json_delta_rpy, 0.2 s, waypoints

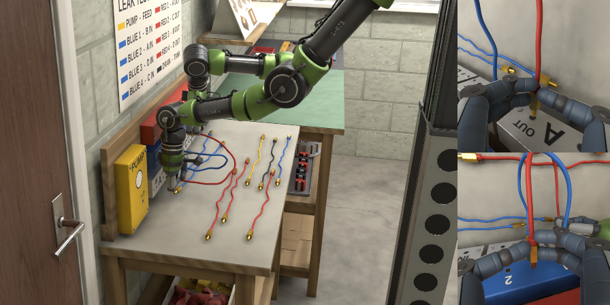R 590 -41 1017, 0 26 -97, -9 96 26, 4, tips 0 -12 126, 12 9 131, -12 10 131. L 612 52 909, 4 -57 -82, 2 82 -57, 2, tips 0 12 128, 12 -4 130, -12 -10 132. Base. Camera 184 1411 1614, 18 -90 -40, -98 -21 2

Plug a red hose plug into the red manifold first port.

{"right": {"position": {"x": 0.3, "y": 0.1, "z": 0.1}, "grip": 0.00, "thumb": {"thumb_x": 0.0, "thumb_y": 8.5, "thumb_z": -4.5}, "index": {"index_x": 0.0, "index_y": -9.0, "index_z": -5.9}, "middle": {"middle_x": 0.0, "middle_y": -9.7, "middle_z": -5.7}}, "left": {"position": {"x": 0.6, "y": 0.2, "z": -0.1}, "grip": 0.00, "thumb": {"thumb_x": 0.0, "thumb_y": -8.2, "thumb_z": -4.2}, "index": {"index_x": 0.0, "index_y": 5.9, "index_z": -3.1}, "middle": {"middle_x": 0.0, "middle_y": 9.9, "middle_z": -6.1}}, "base": {"forward": 0.2, "left": 0.0, "turn_left": 0.0}}
